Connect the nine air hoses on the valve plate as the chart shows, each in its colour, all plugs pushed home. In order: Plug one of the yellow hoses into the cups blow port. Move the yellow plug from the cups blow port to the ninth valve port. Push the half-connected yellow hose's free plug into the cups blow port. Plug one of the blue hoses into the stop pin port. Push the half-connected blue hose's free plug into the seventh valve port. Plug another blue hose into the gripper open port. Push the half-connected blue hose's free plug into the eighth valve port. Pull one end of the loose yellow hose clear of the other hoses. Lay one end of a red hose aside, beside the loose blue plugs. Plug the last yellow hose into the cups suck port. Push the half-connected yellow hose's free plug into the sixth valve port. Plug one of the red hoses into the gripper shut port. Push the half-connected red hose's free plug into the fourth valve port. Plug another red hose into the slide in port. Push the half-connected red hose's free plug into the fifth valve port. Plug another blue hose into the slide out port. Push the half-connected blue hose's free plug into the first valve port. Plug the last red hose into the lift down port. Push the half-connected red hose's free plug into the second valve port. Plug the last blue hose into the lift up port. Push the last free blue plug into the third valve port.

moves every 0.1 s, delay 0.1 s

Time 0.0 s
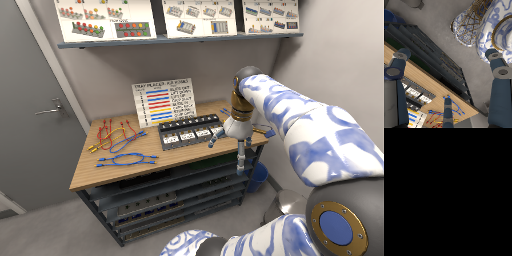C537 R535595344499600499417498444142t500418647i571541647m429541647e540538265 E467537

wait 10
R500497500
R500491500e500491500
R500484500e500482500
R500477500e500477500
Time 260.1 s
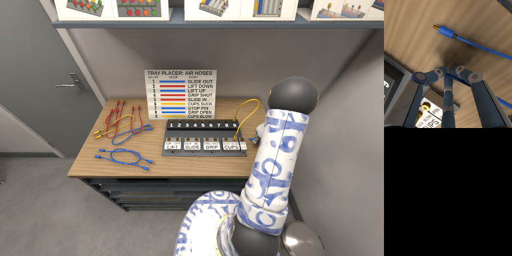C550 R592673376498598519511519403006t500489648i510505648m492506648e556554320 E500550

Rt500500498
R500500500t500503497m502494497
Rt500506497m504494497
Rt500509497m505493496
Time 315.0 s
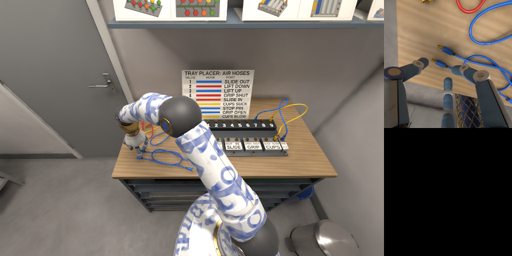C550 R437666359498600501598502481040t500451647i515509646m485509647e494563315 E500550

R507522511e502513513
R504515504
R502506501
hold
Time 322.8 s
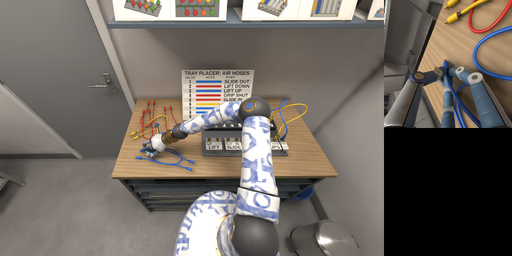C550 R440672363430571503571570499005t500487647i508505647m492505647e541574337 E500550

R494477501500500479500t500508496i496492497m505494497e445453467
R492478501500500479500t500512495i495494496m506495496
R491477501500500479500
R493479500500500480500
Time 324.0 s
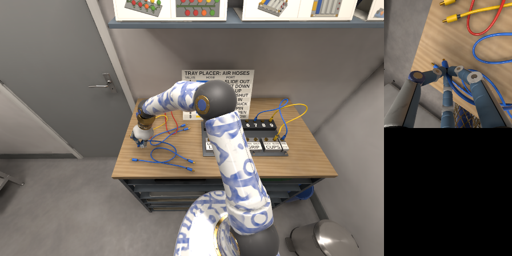C550 R437659363468595502595532497004t500488647i509503647m492504647e513557320 E500550

hold
R502489499497500490500
R504477499495501481500
R504471498495501476500
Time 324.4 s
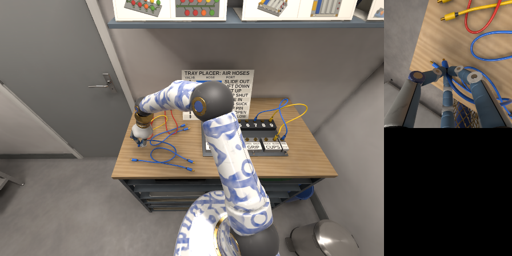C550 R438654363480598498598520496004t500488647i509503647m492504647e508557318 E500550

R506471497495501475500
R509467497495501475500
R513462497495501476500
R517458496497500480500
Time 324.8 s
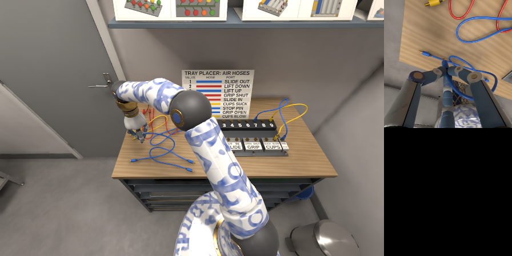C550 R443640361513599491599486494004t500488647i509503647m492504647e497562315 E500550

R522457496498499486500
R525456497499498493500
R528456499499498497500
R531459501499497498500
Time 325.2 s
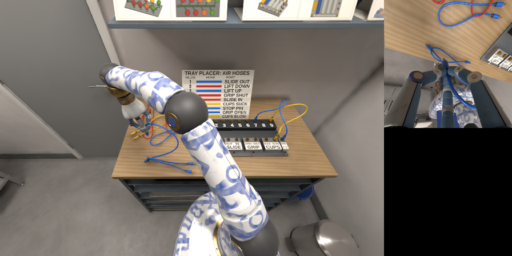C550 R453622360525596490597475497004t500488647i509503647m492504647e499557312 E500550

R535463502499497499500e525479493
R539470504500497499500
R541476506500498499500
R534482505500498499500
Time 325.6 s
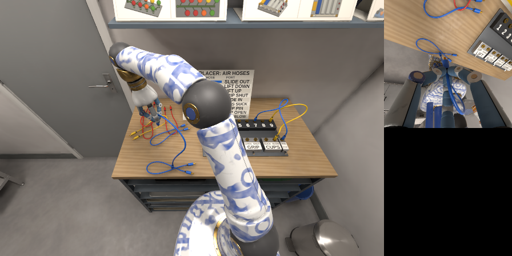C550 R469609362526596491597474501004t500488647i509503647m492504647e509548308 E500550

R525487504
R514493502
hold
hold
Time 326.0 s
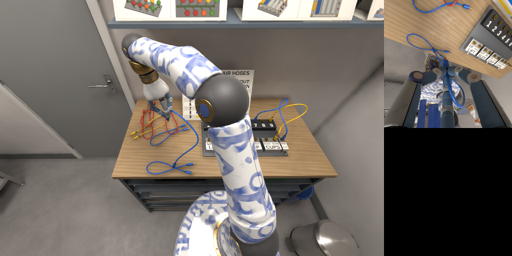C550 R476606363526596492596474502004t500488647i509503647m492503647e513545306 E500550

hold
hold
hold
hold
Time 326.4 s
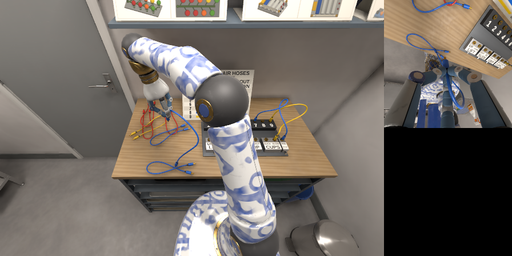C550 R475606363527596491596473502004t500488647i509503647m492503647e513545306 E500550

hold
hold
hold
R520490504494501500500
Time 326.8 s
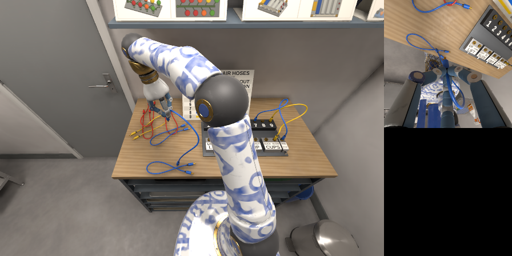C550 R475606363527596491596473502004t500488647i509503647m492503647e513545306 E500550

R540482508489502501500
R551483507489503501500
R551488503493502500500
R551494501496501499500
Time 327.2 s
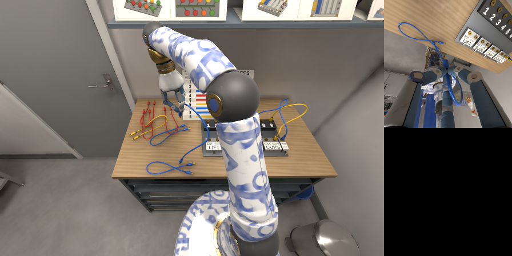C550 R494600365525594478597475502004t500488647i509502647m492503647e521544307 E500550

R552498502498501499500
R553500502
R552500500500501500500
R552501499
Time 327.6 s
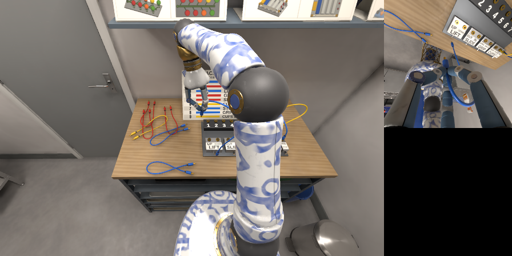C550 R516600365525594477597475501004t500488647i509502647m492503647e529539302 E500550

R552501499500501499500
R552501500
R552500500
R553500502500501500500e517498496
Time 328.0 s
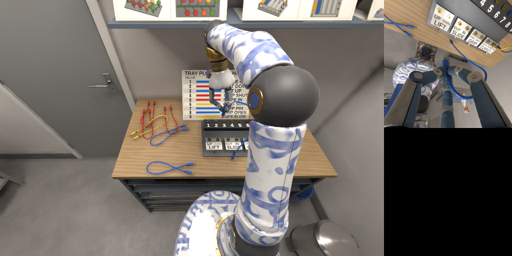C550 R538600365525594476597475500004t500488647i509502647m492504647e536537298 E500550

R553502504e517500500
R552509504e515502502
R550515502500500499500e514502502
R545523501
